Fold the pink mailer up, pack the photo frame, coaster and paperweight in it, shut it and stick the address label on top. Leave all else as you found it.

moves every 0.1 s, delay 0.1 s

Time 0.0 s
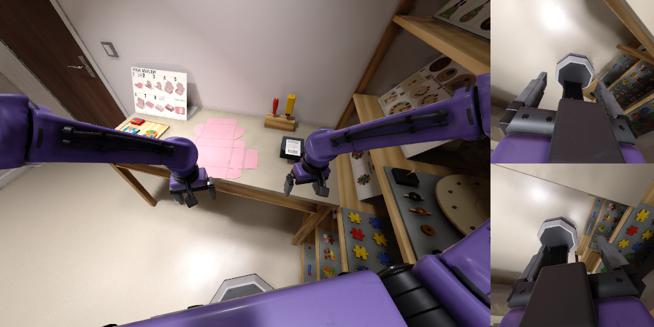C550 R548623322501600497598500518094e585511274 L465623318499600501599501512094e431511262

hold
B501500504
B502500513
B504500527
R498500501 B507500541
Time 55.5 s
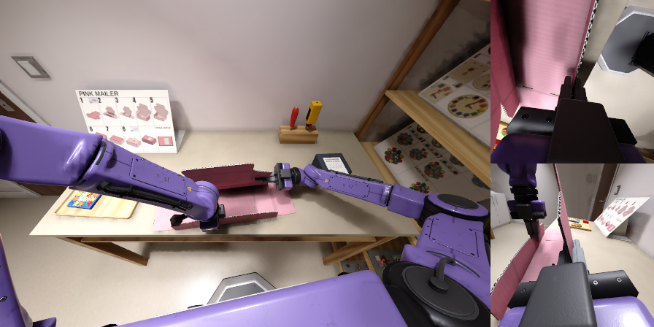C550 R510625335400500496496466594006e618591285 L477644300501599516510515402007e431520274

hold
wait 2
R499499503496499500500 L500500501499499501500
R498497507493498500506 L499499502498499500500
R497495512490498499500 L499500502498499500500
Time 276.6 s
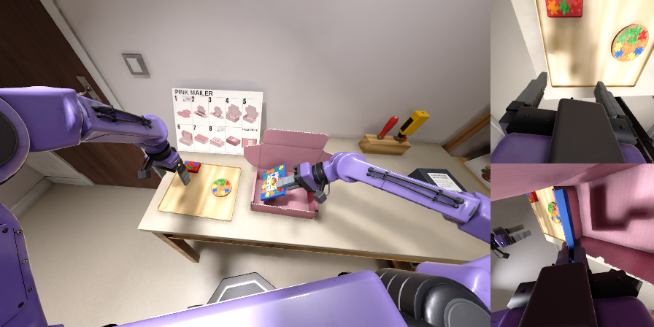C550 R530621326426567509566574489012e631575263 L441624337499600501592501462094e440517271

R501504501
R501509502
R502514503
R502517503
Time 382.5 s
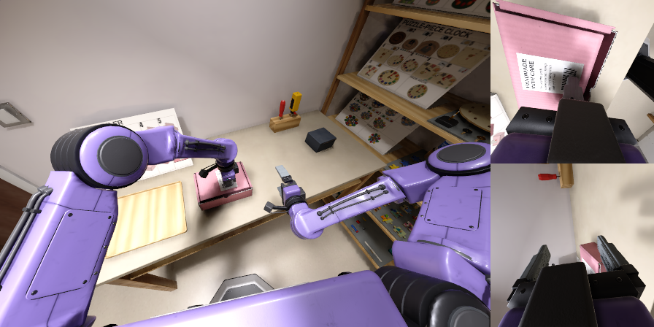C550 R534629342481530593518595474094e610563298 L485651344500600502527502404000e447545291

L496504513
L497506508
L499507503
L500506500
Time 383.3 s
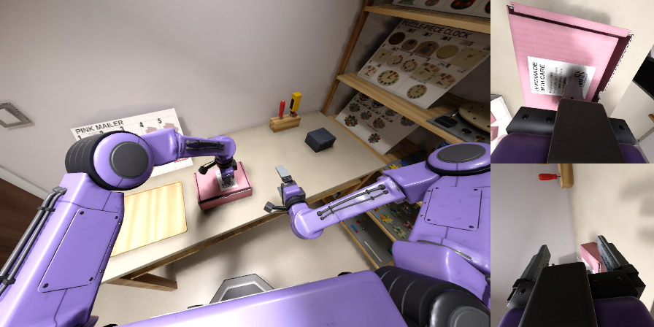C550 R534629342481530594518595474094e610563299 L484653349500600502527502404000e447550294

L500505500
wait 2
L500495501
L499485501499500500510
L498473501500500498500
L495467497501500496517
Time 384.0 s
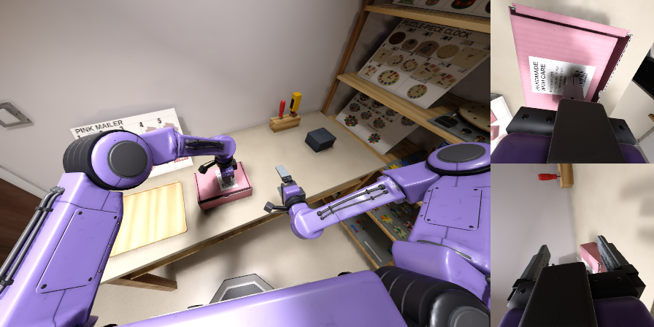C550 R534629342481530593518595473094e610563297 L484650349500600502527502404010e446546292

L487464492502501494500
L477465487503501492520
L465468484503501490500
L458471481503501489512
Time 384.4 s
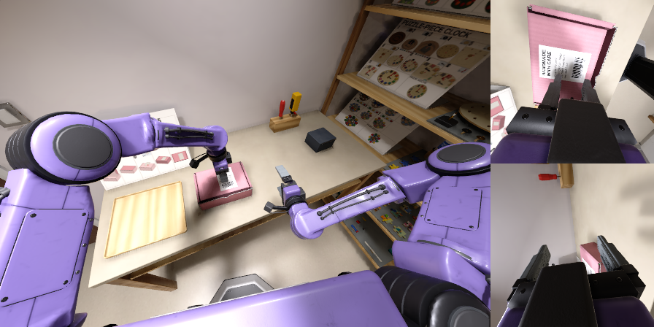C550 R534629342481530593518595474094e609563298 L478637346508600505526503403048e434534286

L456477478503501489500
L457482477503501489510
L457486478503500489500
L456487480503500489510
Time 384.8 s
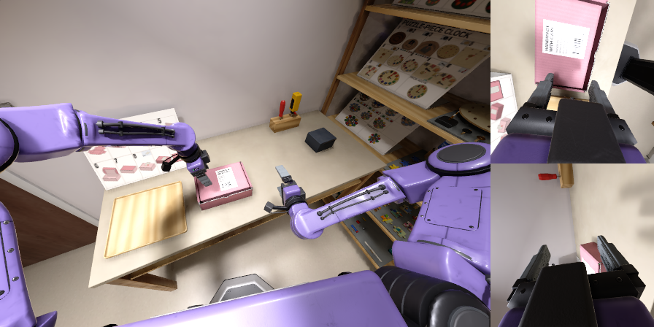C550 R534629342481530593518595474094e610563298 L462629338522597510525504403070e413527275

L456488482503500489500
L456490482502500489508
L458493482502500490500
L462496482502500491506
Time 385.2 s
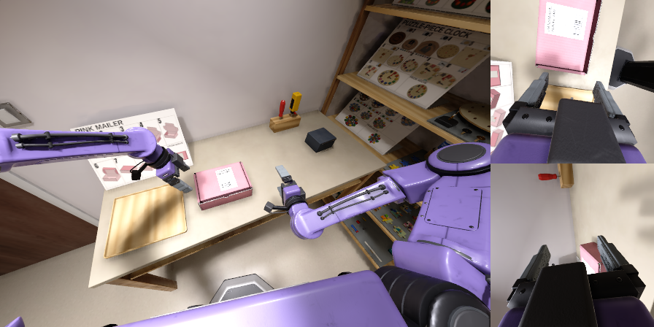C550 R534629342481530593518595474094e610563298 L446624331536592513526504404088e394530262

L466497485502500493500e464519468
L471498487501500494500
L482499492501500496500
L492500496
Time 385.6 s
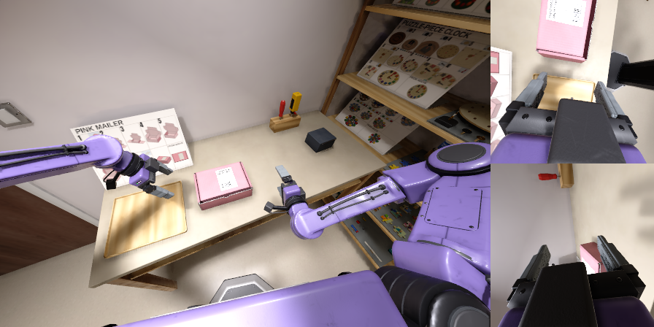C550 R534629342481530593518595474094e610563298 L434623326544588516527504404094e382536251

hold
hold
hold
hold
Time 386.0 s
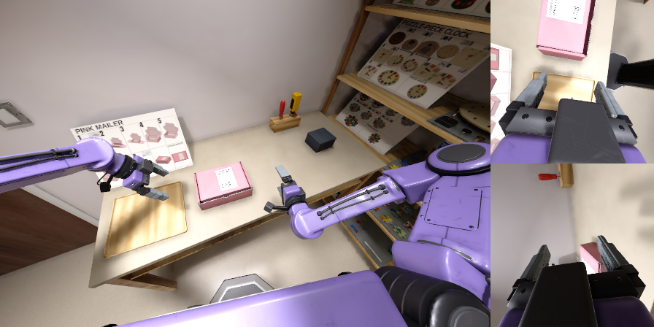C550 R534629342481530593518595473094e609563298 L433623325545588516527504404094e382537250

hold
hold
hold
hold
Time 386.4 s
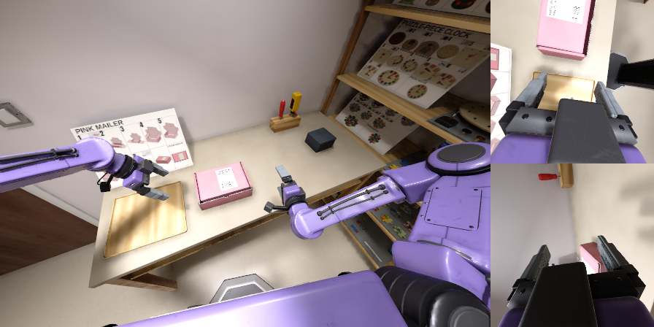C550 R534629342481530593518595473094e610563298 L433623326545588516527504404094e382537251

hold
hold
hold
hold
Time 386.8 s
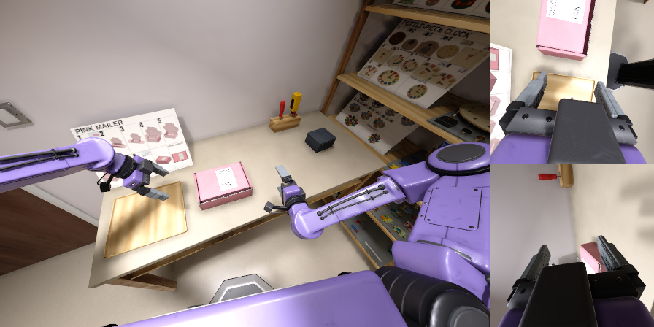C550 R534629342481530593518595473094e610563298 L433623326545588516527504404094e382537251

hold
hold
hold
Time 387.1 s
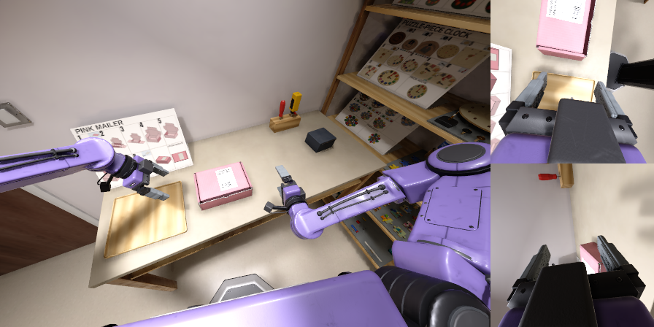C550 R534629342481530593518595473094e610563298 L433623326545588516527504404094e382537251

hold
hold
hold
hold
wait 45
done
